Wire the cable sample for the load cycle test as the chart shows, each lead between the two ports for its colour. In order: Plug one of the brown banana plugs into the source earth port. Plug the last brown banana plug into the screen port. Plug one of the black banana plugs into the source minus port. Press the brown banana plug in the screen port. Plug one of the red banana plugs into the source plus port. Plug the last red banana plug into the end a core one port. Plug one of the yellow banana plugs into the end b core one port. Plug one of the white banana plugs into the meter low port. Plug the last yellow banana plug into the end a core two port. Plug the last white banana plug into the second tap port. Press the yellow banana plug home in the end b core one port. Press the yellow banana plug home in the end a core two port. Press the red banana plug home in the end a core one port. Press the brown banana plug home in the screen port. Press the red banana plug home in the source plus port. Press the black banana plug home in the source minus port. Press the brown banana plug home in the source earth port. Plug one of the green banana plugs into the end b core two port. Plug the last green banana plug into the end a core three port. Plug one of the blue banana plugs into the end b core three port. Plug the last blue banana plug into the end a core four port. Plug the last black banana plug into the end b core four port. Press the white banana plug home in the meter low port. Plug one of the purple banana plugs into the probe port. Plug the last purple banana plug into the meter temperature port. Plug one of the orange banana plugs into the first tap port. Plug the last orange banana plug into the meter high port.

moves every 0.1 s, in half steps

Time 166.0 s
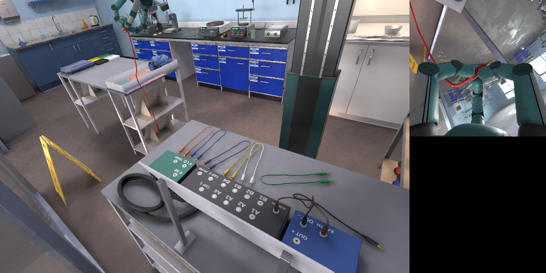C537 R426526441448573456461434436009t500485637i508505634m488507637e513489464

hold
hold
hold
hold
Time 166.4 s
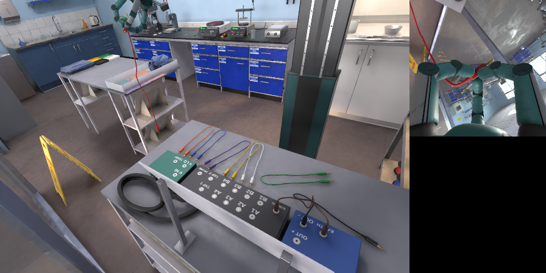C537 R426526441448573456461434436009t500485637i508505634m488507637e513489464

hold
hold
hold
hold
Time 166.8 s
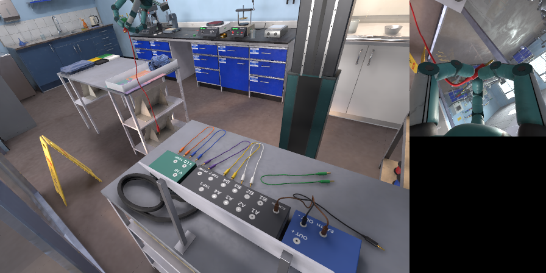C537 R426526441448573456461434436009t500485637i508505634m488507637e513489464

hold
hold
hold
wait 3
R499498490498508500500t500504497i500499500
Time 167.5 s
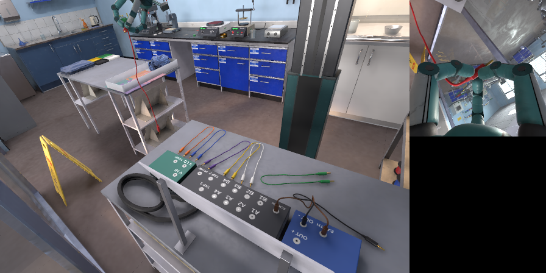C537 R426526441448573456461434436009t500485637i508505634m488507637e513489464

R496496480494518500500i500499500m504497498
R495494467490526499500i500499500
R495492459488532501500i500499500m504497497
R497492456488536499500i500499500
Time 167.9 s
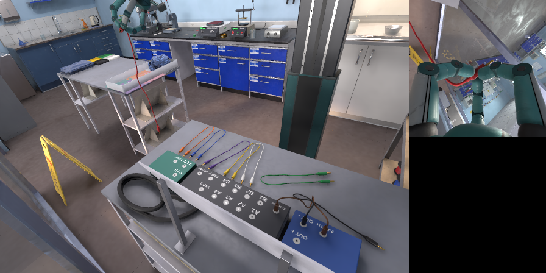C537 R425525436440570461451430448009t500485637i508505634m488507638e514489460

R499494456488536499500i500499500m504497497e504512468
R503494456490534499500i501499500m504497497e502516468
R505494456490534499500e507508466
R508494454488534499500e511500467
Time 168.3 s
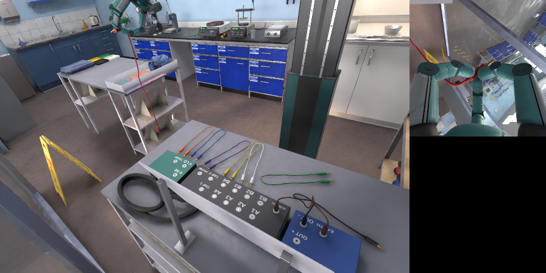C537 R425523426432568473440427469009t500485637i508505634m488507638e515491453

R512494455488536499500e513494467
R515496457488536497500e513496467
R519496459488536497500
R521498462490534495500
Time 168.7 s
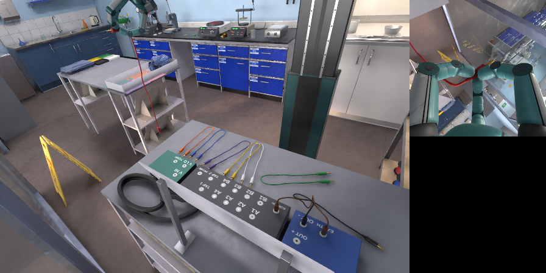C537 R428522417427567486433426493009t500485637i508505634m488507638e517491446

R523500464490534495500
R525498466490536495500
R529502468490536495500e512506471
R528500470490536495500
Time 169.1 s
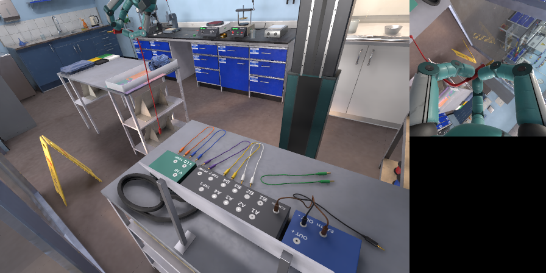C537 R433522410428569501432429516009t500485637i508505634m488507638e520489439

R528502470490536495500
R530500472490536495500e514504473
R532500474490536497500e510514475
R532502474488536497500e512514475
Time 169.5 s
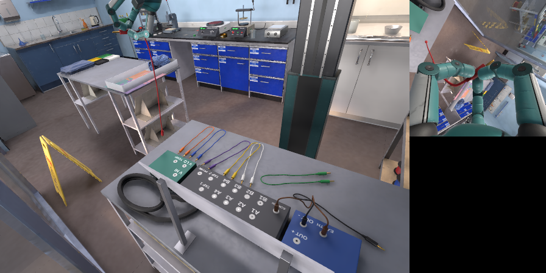C537 R439523404432572515438432539009t500485637i508505634m488507638e523490434

R534504475488538495500e512508477
R534502477488536495500m505497496e510506479
R534502477488534497500
R534506479488534497500
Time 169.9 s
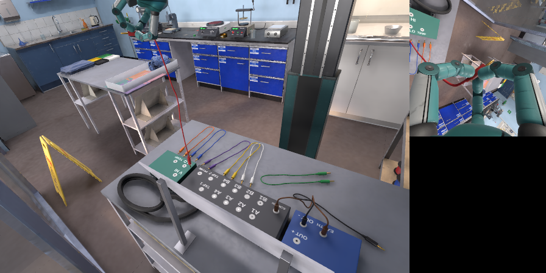C537 R447524399439575526449438560009t500485637i508505634m488507638e525493429

R532504476488534495500
R532504476488534495500
R534502477486534495500
R534506475484534495500t500503498i501500501
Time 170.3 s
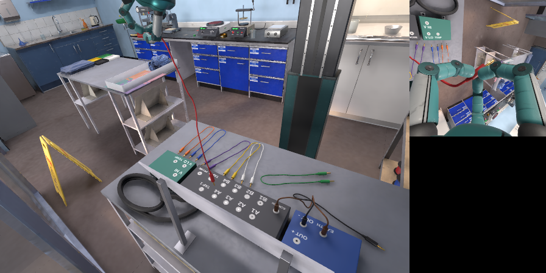C537 R454525394450580533465446577009t500485637i508505634m488507637e527492425

R534506473487534493500i500500501
R539514469487530491500
R545518465485526491500
R551532460485518487500t500504497i500499500m505496495
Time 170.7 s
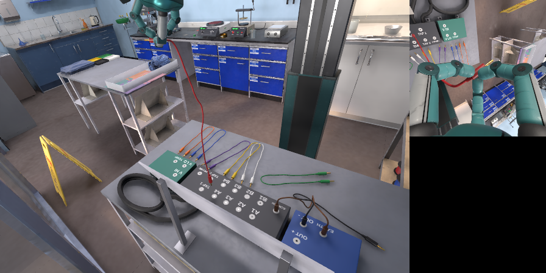C537 R463528388462586534481457588009t500485637i508505634m488507637e529495422

R556538456485512483500t500503498i501500500m504497496
R558542454485508481500i501500500m504497496
R558544454484508479500i500500501m505497496
R558546454484508479500i500499501
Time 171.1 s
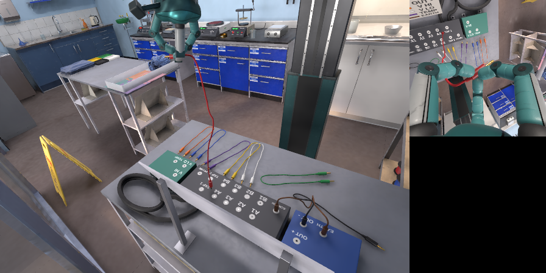C537 R474536379475593527483468593009t500485637i509505634m488507637e531506418

R560548455484508479500m505496496
R560548455484510479500i499499500
R558546454484510479500i500499500
R556546454482510479500
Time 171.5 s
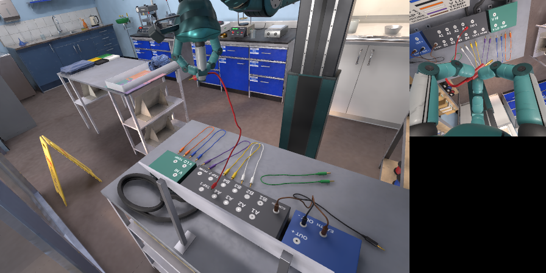C537 R489547367493599515486484598009t500485637i508505634m488507637e533517416

R558548454482510479500
R560548457482510477500
R560548457482508477500
R560548455482510479500
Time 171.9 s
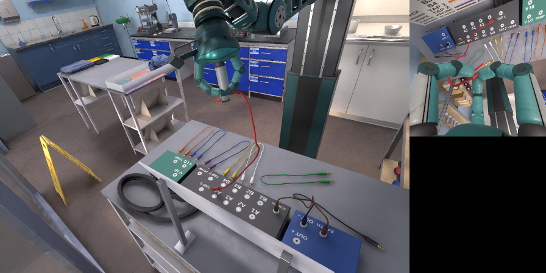C537 R502558357510599502492499600009t500485637i508505634m488507637e537528416

R558546452482510479500
R558546450482510477500
R558546452482510477500
R558548452482510479500
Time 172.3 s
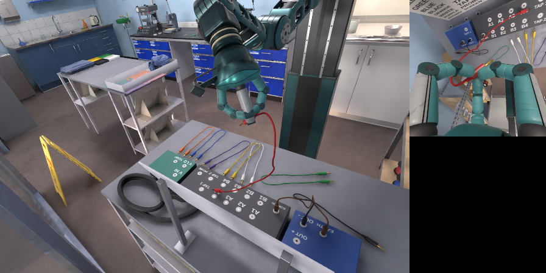C537 R513566347524596489500511599009t500485637i508505634m488507637e541539416

R560546453482510479500
R560546453482510479500
R560546451482510479500
R560544451482508479500
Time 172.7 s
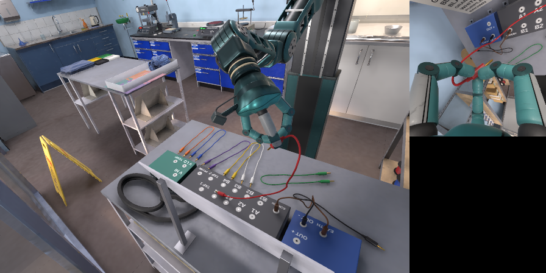C537 R528577335539588473511525596009t500485637i508505634m488507637e548550416

R558542452482508479500m504497497
R558542450482510479500
R558542450483510481500
R547534460487508485500t500504497i499499499m505497496
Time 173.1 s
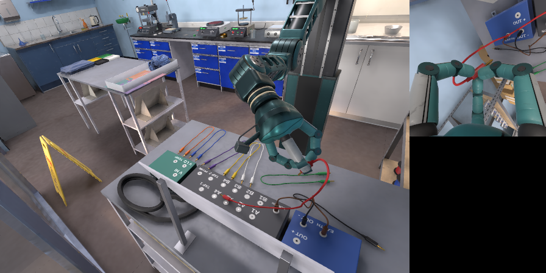C537 R541586323550576459522535591009t500485637i508505634m488507637e554556416

R532522472491506489500i499499499m506496496
R517512487494504494500m505497496
Rt500503498i500500501m504497497
Ri501500501m504497497
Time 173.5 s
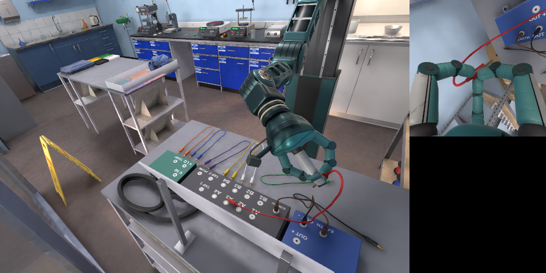C537 R545589319552572454526537589008t500485637i508504634m488507637e557558416

Ri501500501m505497497
hold
hold
hold
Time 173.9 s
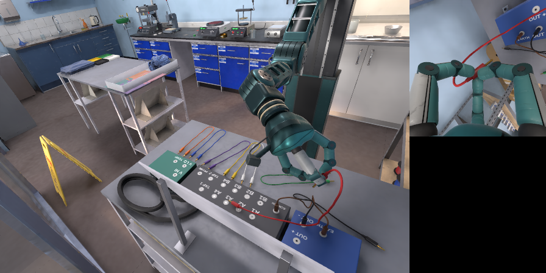C537 R545589320552572454526537589008t500485637i508505634m488507637e557558416

R500500500
R500506500e500506500
R500518500e500518500
R500532500e500532500
